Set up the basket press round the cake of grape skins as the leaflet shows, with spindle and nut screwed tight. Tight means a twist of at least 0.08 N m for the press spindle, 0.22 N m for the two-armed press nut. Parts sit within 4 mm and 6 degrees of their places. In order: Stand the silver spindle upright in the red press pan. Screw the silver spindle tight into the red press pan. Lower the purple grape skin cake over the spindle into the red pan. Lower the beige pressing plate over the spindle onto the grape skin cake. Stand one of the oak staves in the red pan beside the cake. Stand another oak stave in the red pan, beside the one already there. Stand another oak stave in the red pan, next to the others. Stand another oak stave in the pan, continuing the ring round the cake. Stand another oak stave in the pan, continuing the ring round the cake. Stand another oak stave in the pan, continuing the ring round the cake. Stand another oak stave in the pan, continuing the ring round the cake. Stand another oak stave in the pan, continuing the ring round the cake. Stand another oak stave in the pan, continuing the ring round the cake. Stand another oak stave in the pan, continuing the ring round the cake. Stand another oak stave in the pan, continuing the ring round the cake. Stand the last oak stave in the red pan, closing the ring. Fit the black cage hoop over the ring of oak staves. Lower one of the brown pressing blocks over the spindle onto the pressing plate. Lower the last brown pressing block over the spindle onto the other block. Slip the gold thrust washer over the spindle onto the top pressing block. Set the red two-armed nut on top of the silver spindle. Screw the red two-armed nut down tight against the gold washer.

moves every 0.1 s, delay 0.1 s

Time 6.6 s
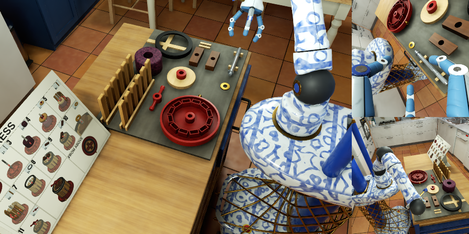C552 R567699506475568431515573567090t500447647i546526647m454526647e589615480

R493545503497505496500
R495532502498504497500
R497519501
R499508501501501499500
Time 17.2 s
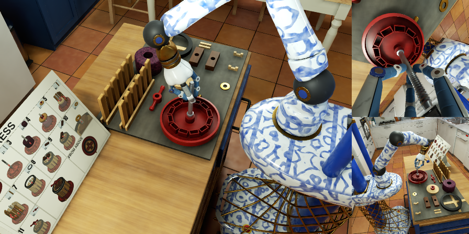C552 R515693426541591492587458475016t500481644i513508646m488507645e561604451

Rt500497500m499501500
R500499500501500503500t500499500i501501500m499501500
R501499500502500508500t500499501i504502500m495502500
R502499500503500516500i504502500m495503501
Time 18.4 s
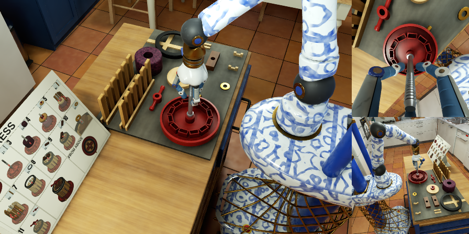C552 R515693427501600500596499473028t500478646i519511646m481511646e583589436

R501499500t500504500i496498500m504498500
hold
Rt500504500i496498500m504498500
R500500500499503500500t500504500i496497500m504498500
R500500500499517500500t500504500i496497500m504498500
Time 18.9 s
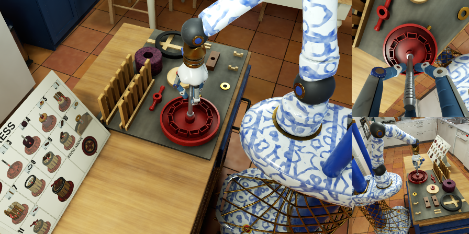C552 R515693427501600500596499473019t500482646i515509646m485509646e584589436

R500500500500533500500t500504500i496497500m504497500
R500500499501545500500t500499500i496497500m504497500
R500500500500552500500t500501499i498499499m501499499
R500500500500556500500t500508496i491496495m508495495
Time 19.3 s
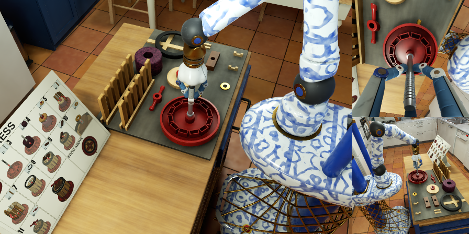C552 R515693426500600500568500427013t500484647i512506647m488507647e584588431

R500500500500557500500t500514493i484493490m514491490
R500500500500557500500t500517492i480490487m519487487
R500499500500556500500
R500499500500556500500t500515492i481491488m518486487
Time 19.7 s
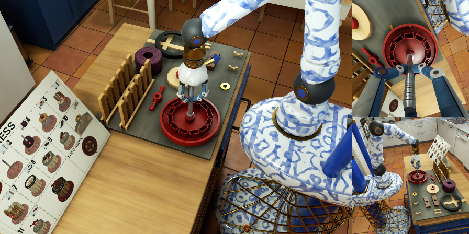C552 R515694426500600500489500401010t500486646i511505646m489508646e583587427

R500499500500556500500
R500499500499556500500
R500499500499556500500
R501499500500556499500
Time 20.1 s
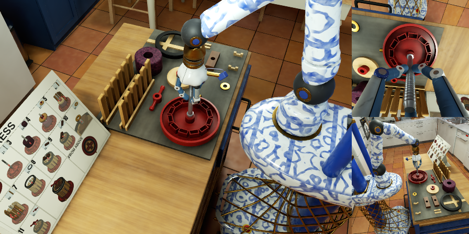C552 R515694426500600500418500443010t500487646i511506646m489508646e583587425

R501499500500556499500
R501499500500556500500
R501499500500557500500
R501499500500557500500t500514493i481491488m517485487
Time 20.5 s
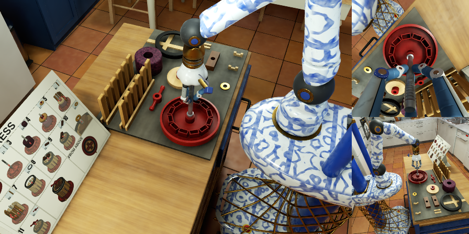C552 R514694426501600500403501524010t500487646i511506646m489508646e582587424

R501499500500557500500
R502499500500556500500
R502499500500556500500
R502499500500556500500
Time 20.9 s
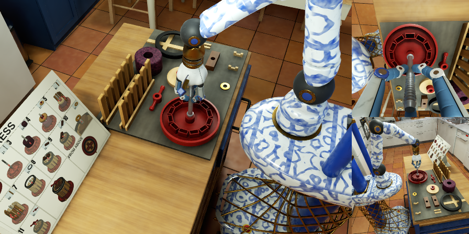C552 R514694427501600500455500590010t500487646i511506646m489508646e582587422

R502499500500556500500
R502499499500557500500
R502499499500557500500i480492487m517484487
R502499499500557499500
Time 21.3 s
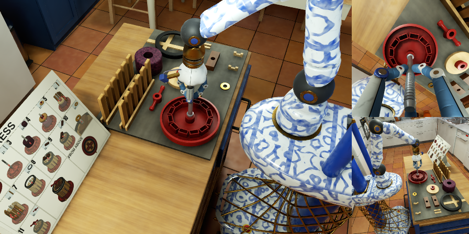C552 R514694427500600500538500592010t500487646i511506646m489508646e583587421

R501499499500557499500
R501499499500556500500
R501499499500553500500
R501499499500537500500
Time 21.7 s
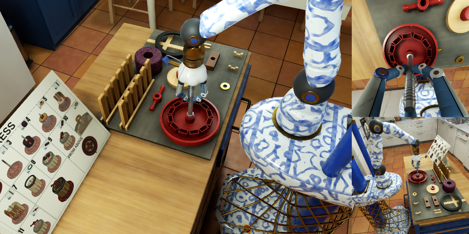C552 R515694427500600500595500532010t500486646i510506646m489507646e582587421

R501499498500519500500
R501500499500510499500e499500494
R501500499500508499500e497500487
R501500498501508500500i482492489e498500483
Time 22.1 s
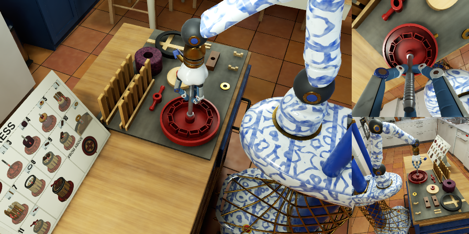C552 R515694427501600500600499502010t500486646i510506645m489506646e582587418

R501500498500509500500e497501481
R501500499500509499500e496502480
R500500499500509499500e496502479
R500500499501509500500e496503479
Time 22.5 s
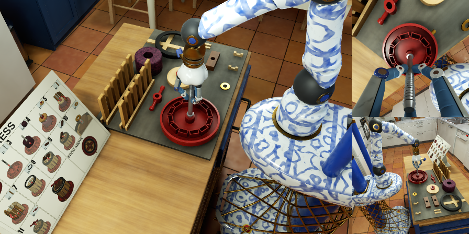C552 R515694427501600500599499488010t500486646i510506646m489506646e581587409

R501500499501508500500e496503479
R501500499500508500500e496503480
R500501499500510499500e494505479
R501502499500520499500e487513459
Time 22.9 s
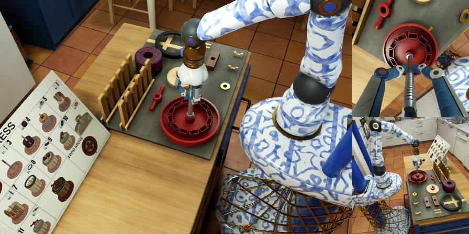C552 R515694427500600500597500474010t500486646i510506646m489506646e579589401

R501502499500530499500e479527434
R500501499501524500500e482526444
hold
hold
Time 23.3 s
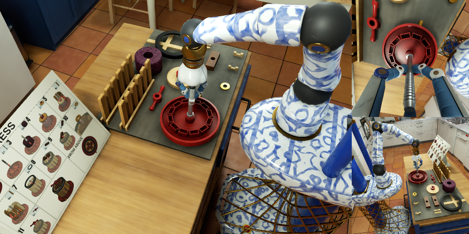C552 R515693427500600500583500444010t500486646i510506646m488506646e573597382

hold
R500501499500498499500t500513493i485492491m516489489e497503496
R500501500500496499500t500506497i494497496m507495496e496505494
R500501499500491500500t500499500i500501500m500501500e497505494
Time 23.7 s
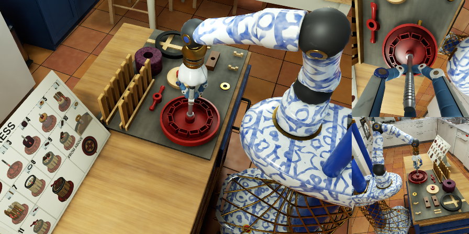C552 R515693427501600500583500445010t500486646i510506646m488506646e572598380

R500501499500483500500i501500500m499500500e497504494
R501501500500474500500t500498500i501500500m499501500e499501499
R500501500500466500500t500498500i502501500m498501500
R500500500499458500500t500496500i504502500m496503500
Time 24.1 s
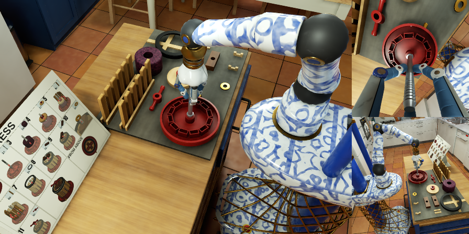C552 R515694426500600500596500472015t500483646i512508646m486506646e573597381

R500499500499451500500t500496500i506502500e511483532
R500499500500449500500t500498500i505502500m497503500
R500499500500449500500t500499500
R500499500500448500500
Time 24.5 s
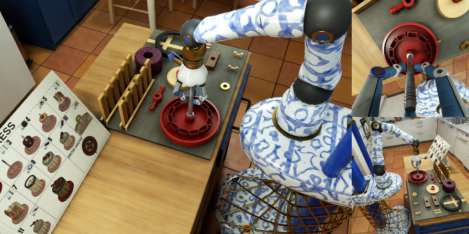C552 R515694426501600500590499544024t500480647i517510646m483509646e577591393

R500499501500448500500
R500500501499449501500
R500500500499450500500
R500499500500449500500
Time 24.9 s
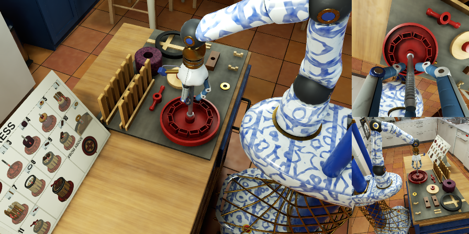C552 R515694427501600500532500595025t500480647i518510646m482510646e579589402

R500499499500448500500
R500500500499449500500
R500500500499449500500
R500500500500448500500
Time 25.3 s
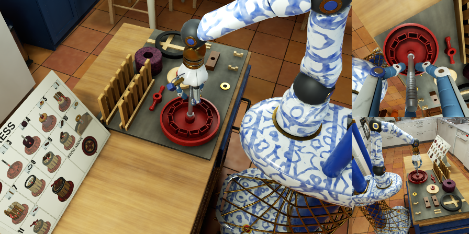C552 R515694426501600500456500590025t500480647i518510646m482510646e580588407

R500500500500448500500
R500499500500449500500
R500499500500449500500
R500500500499448500500
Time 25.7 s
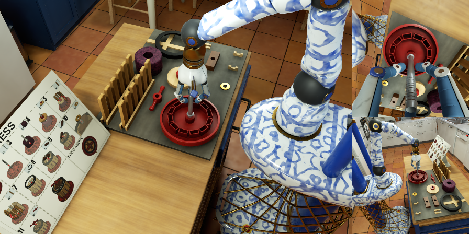C552 R515694426501600500405500532025t500480647i518510646m482510646e581587409

R500500500499449500500e499500500
R500500500500448500500
R500500500500448500500
R500500501500448500500
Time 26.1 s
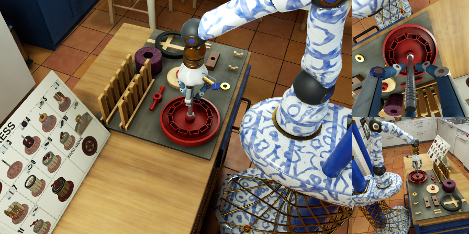C552 R515694426501600500410500456025t500480647i518510646m482510646e581587410

R500500501500448500500
R500500500500449500500
R500499500500449500500
R500499500500448500500
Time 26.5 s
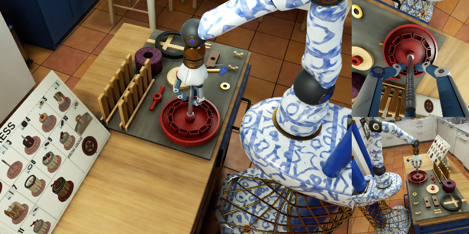C552 R515694426501600500468500405025t500480647i518510646m482510646e581587412

R500500500500449500500
R500500500500448500500
R500500500500449500500
R500500500500449500500
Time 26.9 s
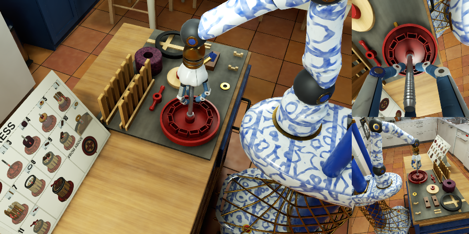C552 R515694426501600500544500410025t500480647i518510646m482510646e581587413

R500500500500450500500
R500499500500465501500
R501499500499481501500
R501500500500488500500
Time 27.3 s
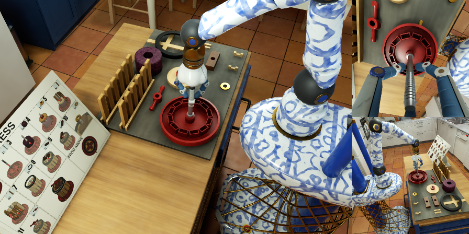C552 R515694426500600500588500452025t500480647i518510646m482510646e582587414

R500500500500489500500
R500500500500489500500
R500500500500489500500e500500507
R500500500500492500500
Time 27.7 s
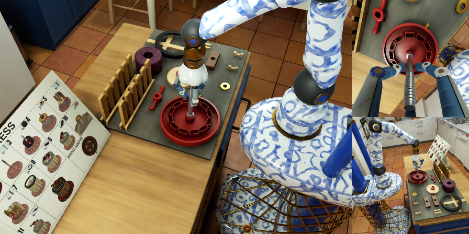C552 R515694426501600500595499468025t500480647i518510646m482510646e582587415

hold
hold
Rt500503500i498499500m502499500
Rt500505500i497498500m504498500
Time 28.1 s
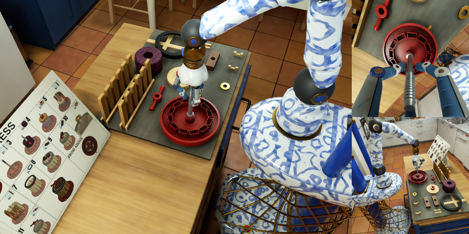C552 R515694426501600500596500473025t500480647i518510646m482510646e582587416

Rt500505500
Rt500505500i497498500m504498500
Rt500500499i497498500m504498500
Rt500499499i497498500m504498500
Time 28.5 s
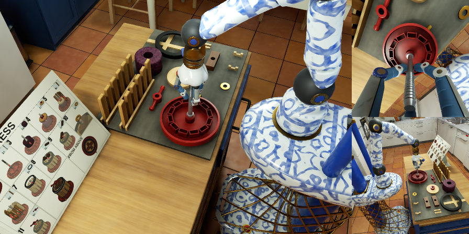C552 R515694426501600500596500473016t500484647i515508646m486508646e582587416

Ri497498500m504498500
Ri496498500m504497500
R500499500500504500500i499500500m501499499
R499500501500518500500t500507497i492496495m509495494
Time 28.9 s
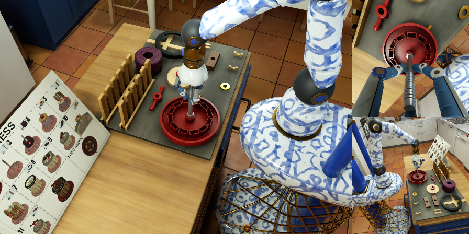C552 R515694426501600500596499471014t500482646i512507647m489506647e582587416

R499500501500534500500t500513494i485491490m516491489
R500500500500546500500t500515492i481489487m520488486
R500499500500553500500t500513493i482490488
R500499501500555500500m518487487
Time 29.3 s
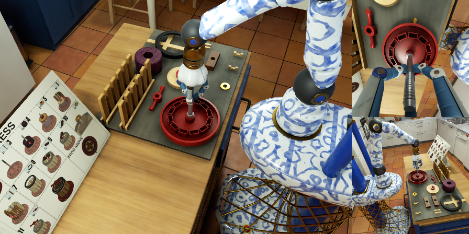C552 R515694426501600500559500419010t500485645i511505645m491507646e582587415

R500499501500557500500i482491489
R501499501500556500500
R501499501500556500500i482492489
R501499501500556499500
